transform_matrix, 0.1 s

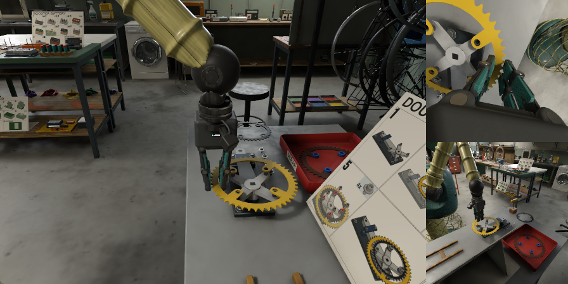R 488 -460 957, 0 0 -100, -58 82 0, 19. Base. Camera 75 -714 1312, 74 47 -48, 53 -85 0
matrix: -0.816 -0.578 0.002 0.488 -0.578 0.816 -0.001 -0.460 -0.001 -0.002 -1.000 0.957; gripper: 0.019
base: 0.000 0.000 0.000

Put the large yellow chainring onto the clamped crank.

matrix: -0.815 -0.579 0.003 0.487 -0.579 0.815 -0.002 -0.460 -0.001 -0.004 -1.000 0.953; gripper: 0.000
